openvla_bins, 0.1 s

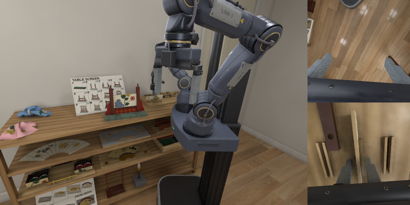R 8 -57 1534, -4 93 37, 44 34 -83, 26. L 56 -25 427, -3 93 36, 72 27 -64, 110. Base. Camera 544, 3 -93 -36

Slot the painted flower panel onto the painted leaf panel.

128 128 128 128 128 128 0 128 128 128 128 128 128 255 128 128 128
